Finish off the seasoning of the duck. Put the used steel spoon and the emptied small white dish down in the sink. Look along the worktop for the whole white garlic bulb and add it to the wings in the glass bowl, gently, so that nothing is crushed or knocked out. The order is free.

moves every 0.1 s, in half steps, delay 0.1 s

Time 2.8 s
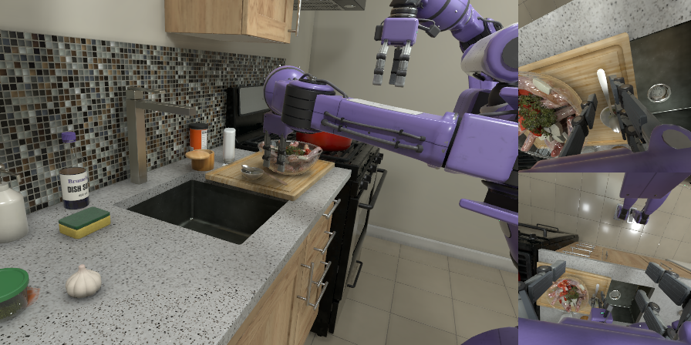C519 R591509485503600500458502409128e665473519 L520577514499599512448510415030e527519420

L499538503
L499550507
L500548509
L501538506e503516507
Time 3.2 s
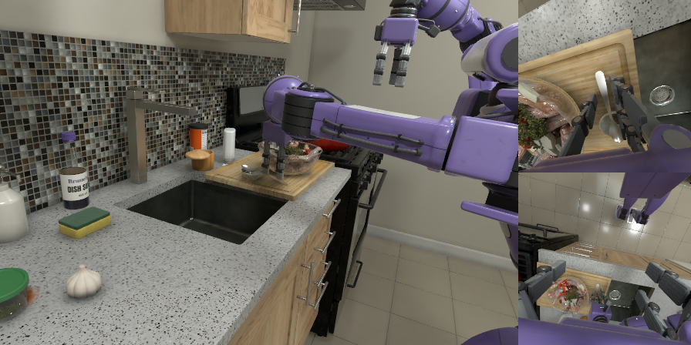C519 R591509485503600500458502409128e665473519 L520585515499599512448510415030e528523420

L500530504e503508501
L499518503
hold
hold
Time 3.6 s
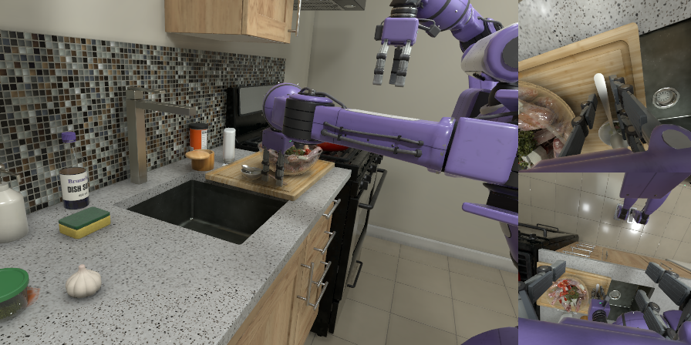C519 R591508485503600500458502409128e665473519 L520590516499599512448509415030e528525422

L500504500500498500470
hold
hold
hold
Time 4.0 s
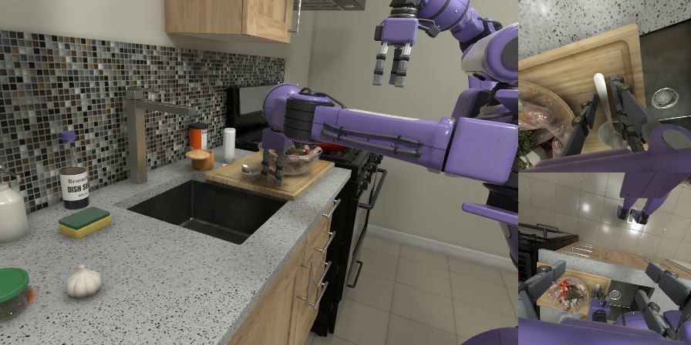C519 R591509485503600500458502409128e665473519 L519590516499599511449509414027e529525422

hold
hold
hold
L499484498
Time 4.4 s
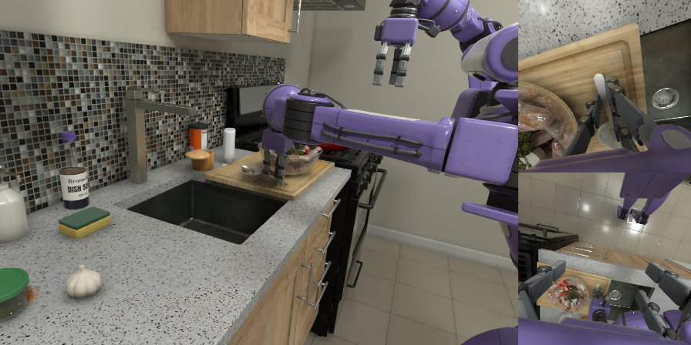C519 R591509485503600500458502409128e665473519 L520590516499599512449509414014e528525422

L499456492
L495438485
L491440475
L491458480500502500500
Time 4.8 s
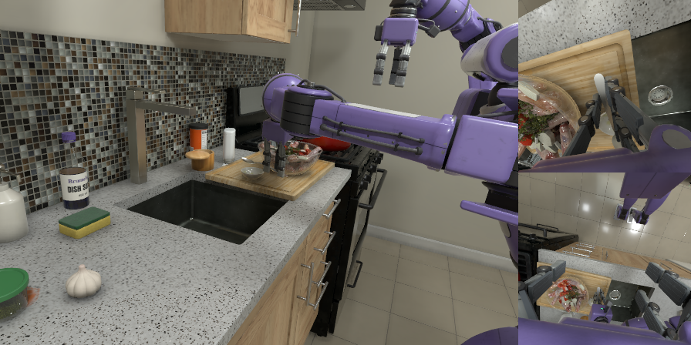C519 R591509485503600500458502409128e665473519 L519581514498599512449510414014e527521420

L496482491
L499498498500500500500
hold
L500500500
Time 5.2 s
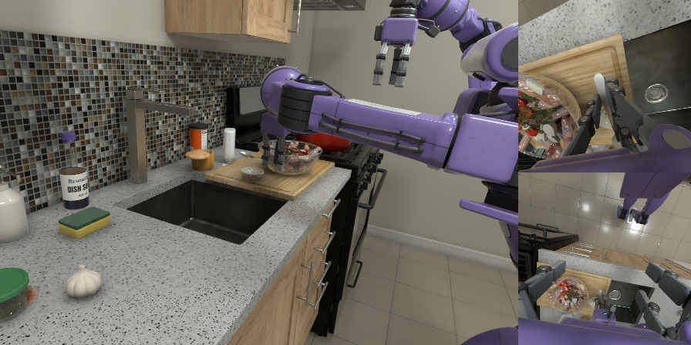C519 R591509485503600500458502409128e665473519 L518577512498599512449510415014e525519417

hold
hold
hold
hold
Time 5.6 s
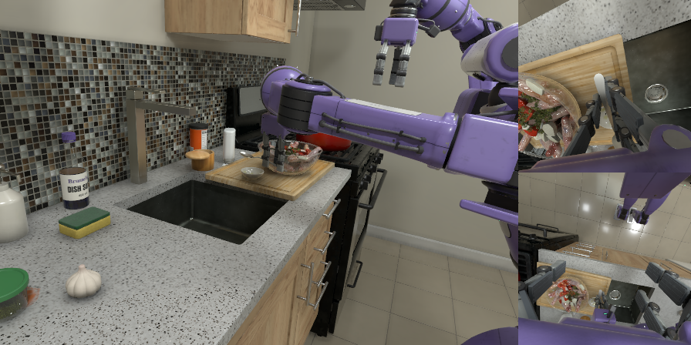C519 R591509485503600500458502409128e665473519 L518577512498599512449510415014e525519417

hold
hold
hold
hold
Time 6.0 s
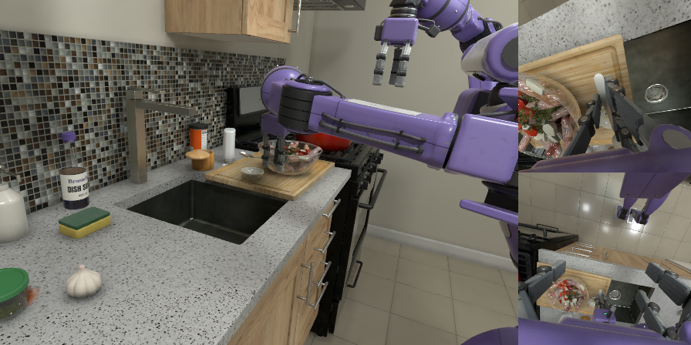C519 R591509485503600500458502409128e665473519 L518577512498599512449510415014e525519417

hold
hold
hold
hold
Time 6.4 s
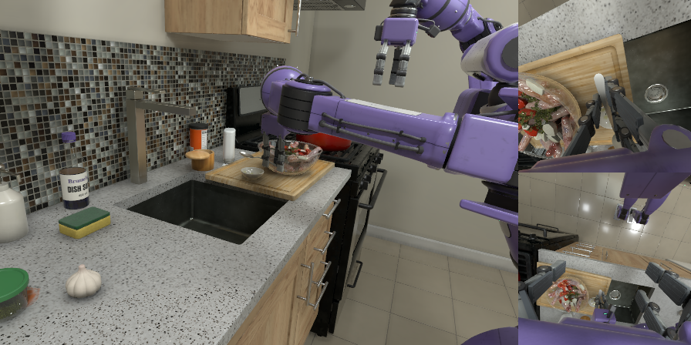C519 R591509485503600500458502409128e665473519 L518577512498599512449510415014e525519417

L480502474499506498500
L461504445498510496500e470500450
L446508425498514496500e462504433
L441514419497516497500e466510436
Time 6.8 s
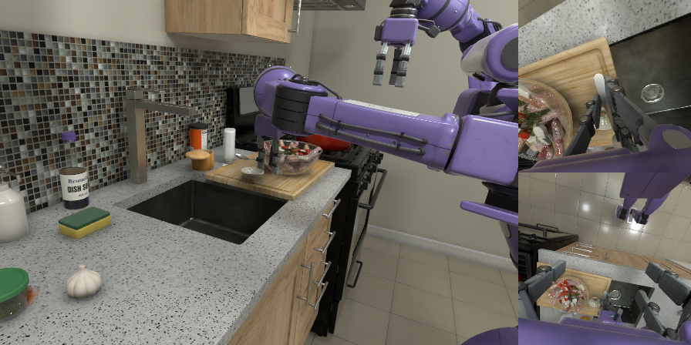C519 R591509485503600500458501409128e665473519 L513577504500599512444510418014e522519411

L444526422496518495500e471516438
L449540428496520495500e476524445
L457560440494522496500e485534461
L464574452494522496500e491540475
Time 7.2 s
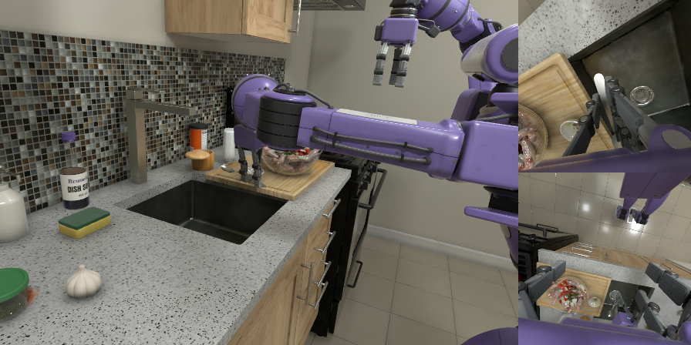C519 R591509485503600500458501409128e665473519 L501585487505599509433510426014e515523397

L475588467496520495500e497546488
L486598478496518495500e502550499
L493598490497516497500
L497600497497516499500
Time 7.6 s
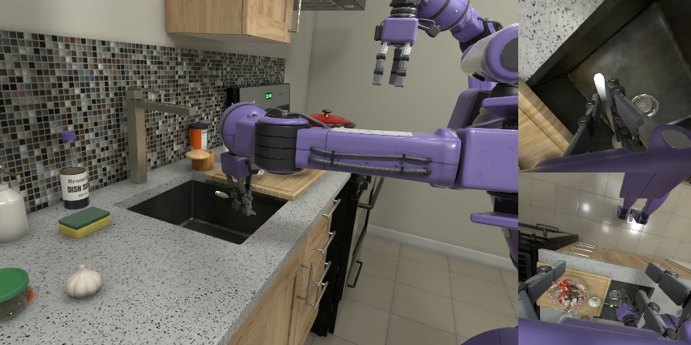C519 R591509485503600500458502409128e665473519 L496605481510599504423511437014e514533394

L498600501499512498500
L500598500500506500500
L499598498e515548515
L499592498e516544517
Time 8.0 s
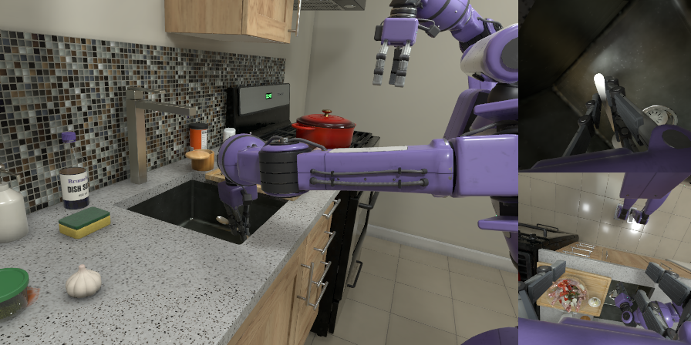C519 R591509485503600500458502409128e665473519 L496627480512599502418511443014e518546399

L499574498e515538513
L499552498
L500534500
L504526498500500500500
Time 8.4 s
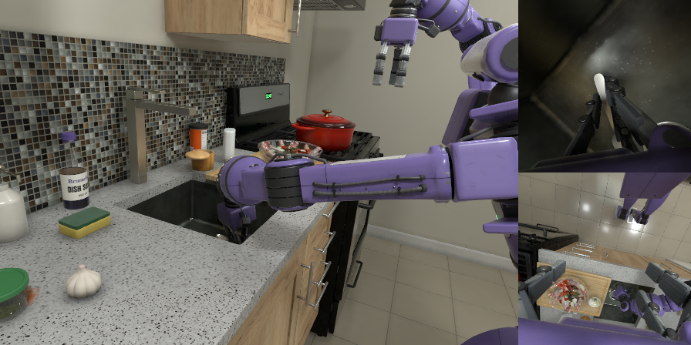C519 R591509485503600500458502409128e665473519 L496642480511599502418511443014e521554402

L502514499
L500504500500500500516
hold
hold
hold
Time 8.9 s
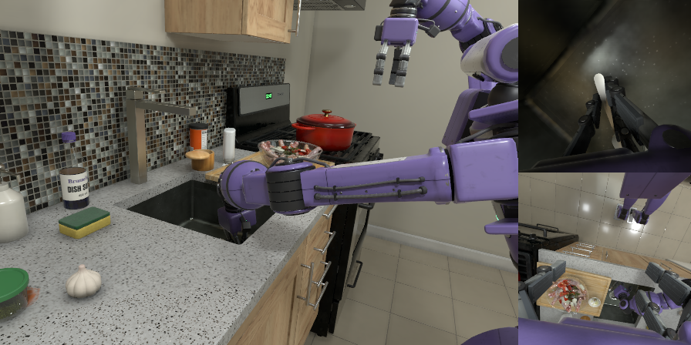C519 R591509485503600500458502409128e665473519 L496645480511599502418511443014e522556403

hold
hold
hold
hold
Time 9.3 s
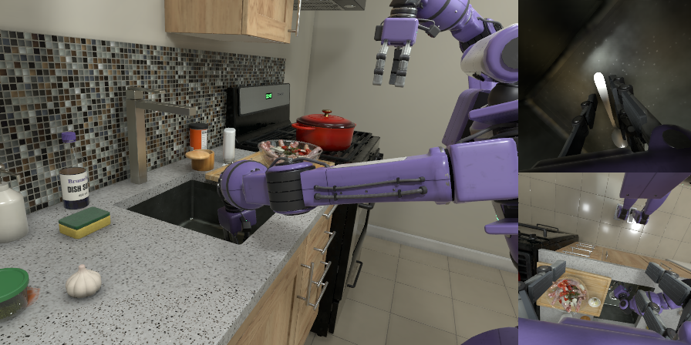C519 R591509485503600500458502409128e665473519 L496645480511599502418511443030e522556403

L498466501
L499430503
L499408503
L503406503500498500500e479446483
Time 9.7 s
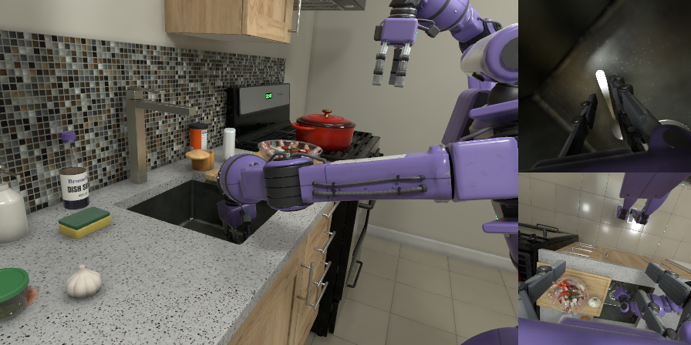C519 R591509485503600500458502409128e665473519 L496637480511599503418511443030e520552401

L502400504505488496500e478442475
L501398502508478494500
L496396502510472493500
L496398502512470493500
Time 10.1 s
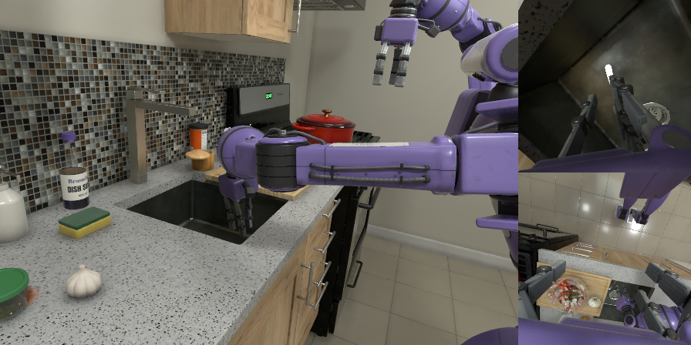C519 R591509485503600500458501409128e665473519 L496615481512599507424514437030e515540394

L498404512512470493500
L502412521512470493500e493462483
L503420532512468493500e497464493
L503430538512468493500e500472500
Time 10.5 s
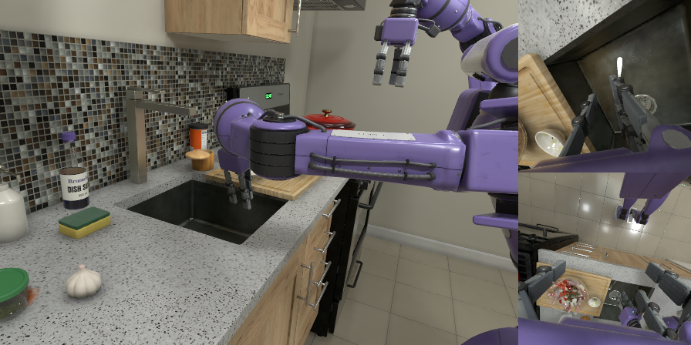C519 R591509485503600500458502409128e665473519 L496594483514597519441524422030e512532387

L508442549512470493500
L508452558513470494500
L507466567513468494500
L506478574513470494500
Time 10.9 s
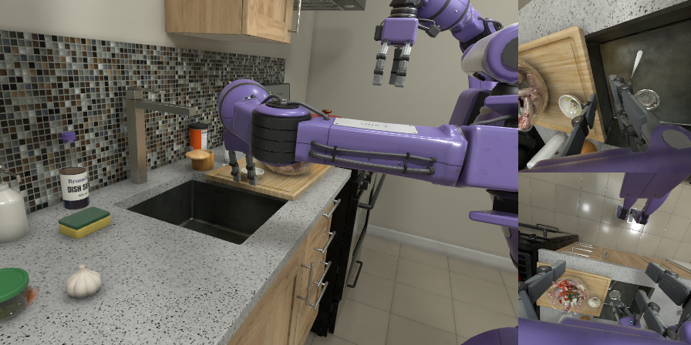C519 R591509485503600500458502409128e665473519 L497580494512594531463534413030e513527390

L508490569511476495500
L506496554507482497500
L503500532
L500500511503498501500
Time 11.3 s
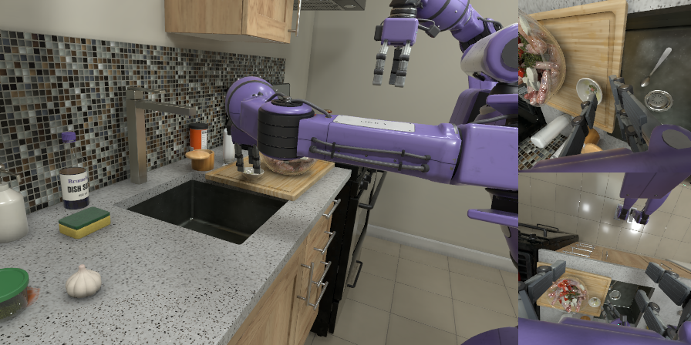C519 R591509485503600500458502409128e665473519 L498577508509591540482541411030e516527399

hold
hold
hold
L500518509e503502507
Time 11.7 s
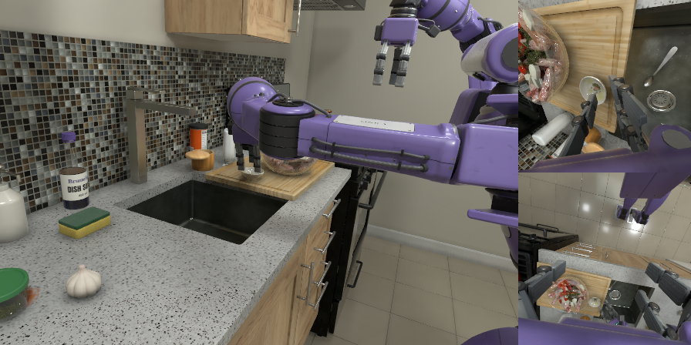C519 R591509485503600500458502409128e665473519 L498577509508591541482542411030e516527399

L499536518
L501542522
L502538519
L500528515
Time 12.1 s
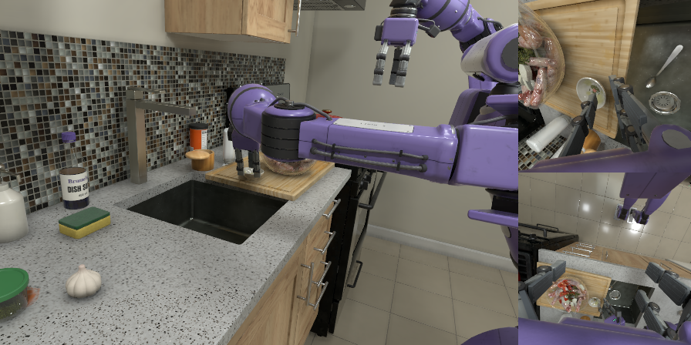C519 R591509485503600500458502409128e665473519 L498583512509591541482542411030e517530403

L500520511
L498512505
hold
hold
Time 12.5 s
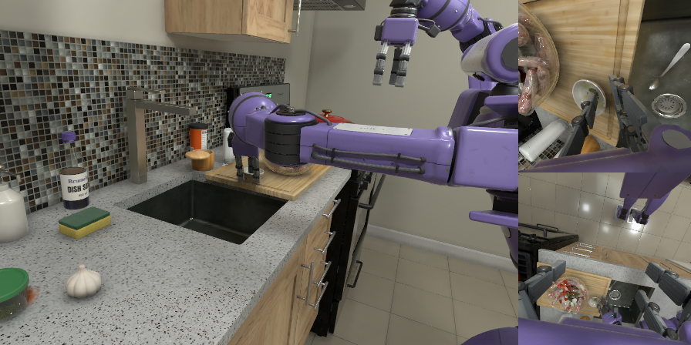C519 R591509485503600500458502409128e665473519 L498588515509591541482542411030e519533406

L500498500500500500470
hold
hold
hold
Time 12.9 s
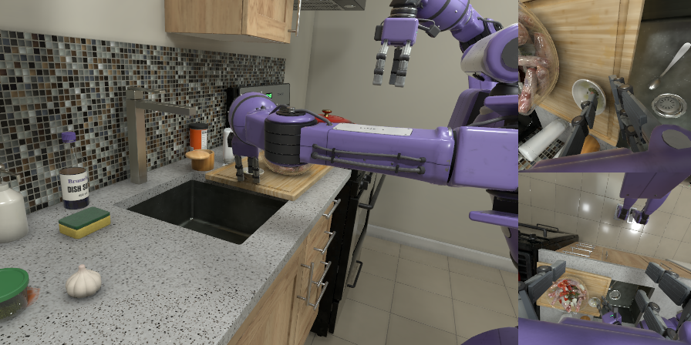C519 R591509485503600500458502409128e665473519 L498588515509591541482542411030e519532406

hold
hold
hold
hold
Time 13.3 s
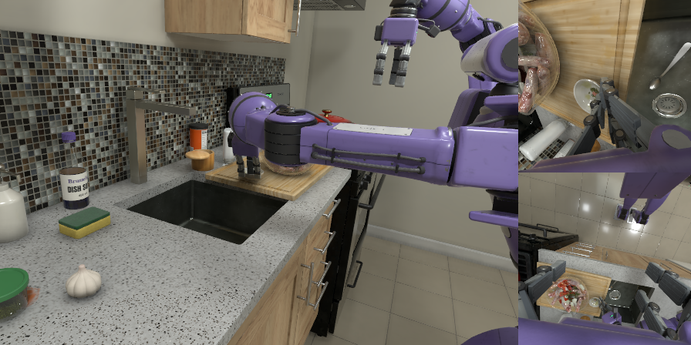C519 R591509485503600500458502409128e665473519 L498588515508591541482542411000e519532406

L501498497
L501478497
L500456496
L495446489
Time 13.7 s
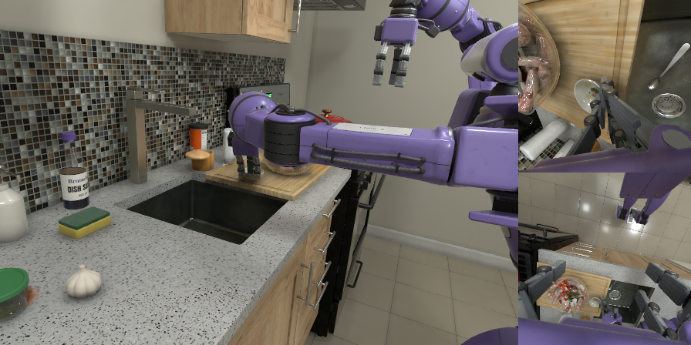C519 R591509485503600500458502409128e665473519 L498586515509591541482542411000e519532405

L493452483
L493470490
L498492496
hold
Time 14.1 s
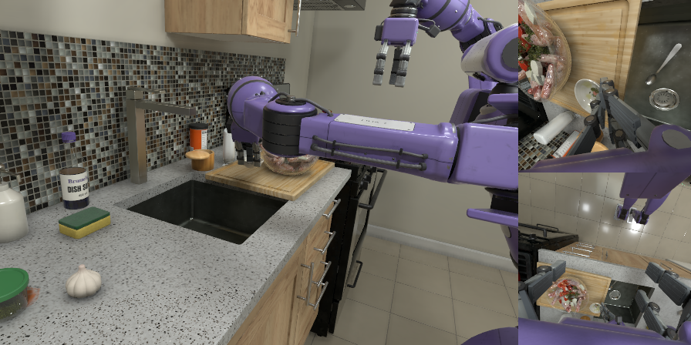C519 R591509485503600500458502409128e665473519 L497576512508591541482542411000e518527403

hold
hold
hold
hold
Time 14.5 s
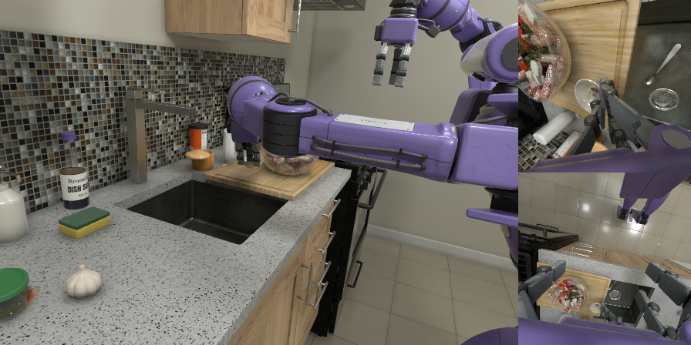C519 R591509485503600500458502409128e665473519 L497576512509591541482542411000e518527403

hold
hold
hold
hold
